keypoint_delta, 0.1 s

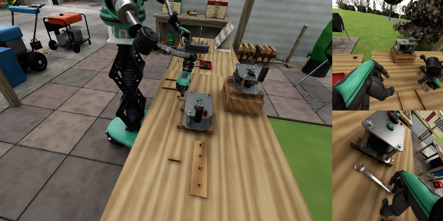R 147 566 897, 5 99 15, -38 16 -91, 27, tips 16 18 108, 16 76 110, 6 44 74, -10 40 66, -21 39 59. L 154 361 1212, -6 72 -69, -100 0 8, 17, tips 15 -25 124, 15 -70 125, 6 -43 74, -10 -40 66, -21 -40 59. Base. Camera 1447, 3 62 78, 100 -5 0

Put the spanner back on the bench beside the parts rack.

R515504492494507478497499490t501506498i501493498m501500500r500501500l501500500 L500500500505499500496500501t500500500i500501500m501500500r500500500l500500500
